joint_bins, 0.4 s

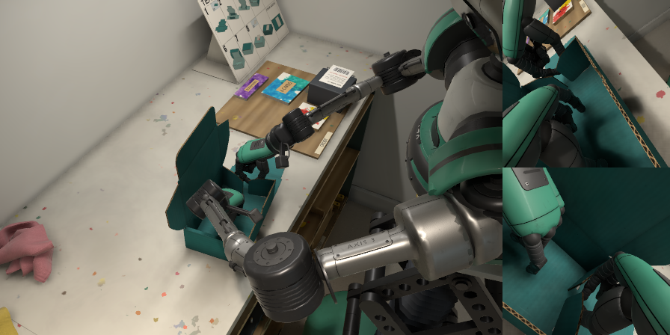R joints 31 43 -59 113 14 -70 59, 444 -120 46, 1 -2 -100, 100 7 0, 0, tips 15 33 122, 18 51 119, 7 44 71, -10 40 64, -21 39 57. L joints 71 28 -101 76 111 -42 -64, 453 11 16, 2 0 -100, 8 100 1, 50, tips 16 -3 124, 15 -92 124, 6 -43 74, -10 -40 66, -21 -39 60. Torso joints 332. Base. Camera 229 690 906, 18 -69 -70, -96 -28 2

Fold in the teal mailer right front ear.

136 102 119 116 118 115 132 38 126 111 134 125 150 137 128 128 124 128 128 124 128 128 127 128 128 128 128 128 128 128 87 128 127 128 128 130 128 128 128 128 128 128 128 128 128 128 128 128 128 128
